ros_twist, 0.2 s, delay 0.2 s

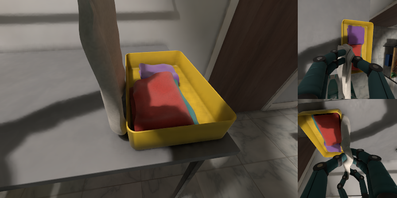R 362 35 1052, 46 -1 -89, 2 100 0, 2, tips 0 -9 144, 12 10 146, -12 10 146. L 503 32 1052, 23 -24 -94, -5 -97 24, 4, tips 0 10 143, 12 -11 145, -12 -10 145. Base. Head -8 42. Camera 191 -12 1041, 74 -10 -67, -14 -99 0

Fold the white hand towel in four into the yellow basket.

right_twist: {linear: {x: -0.004, y: -0.098, z: -0.014}, angular: {x: -0.05, y: 0.12, z: -0.02}}
right_gripper: {position: 0.000}
right_thumb: {thumb_x: 0.000, thumb_y: 0.000, thumb_z: 0.000}
right_index: {index_x: 0.000, index_y: 0.000, index_z: 0.000}
right_middle: {middle_x: 0.000, middle_y: 0.000, middle_z: 0.000}
left_twist: {linear: {x: -0.002, y: -0.100, z: -0.019}, angular: {x: 0.05, y: 0.09, z: 0.00}}
left_gripper: {position: 0.000}
left_thumb: {thumb_x: 0.000, thumb_y: 0.000, thumb_z: 0.000}
left_index: {index_x: 0.000, index_y: 0.000, index_z: 0.000}
left_middle: {middle_x: 0.000, middle_y: 0.000, middle_z: 0.000}
cmd_vel: {linear: {x: 0.000, y: 0.000}, angular: {z: 0.00}}
head: {pan: 0.00, tilt: 0.00}
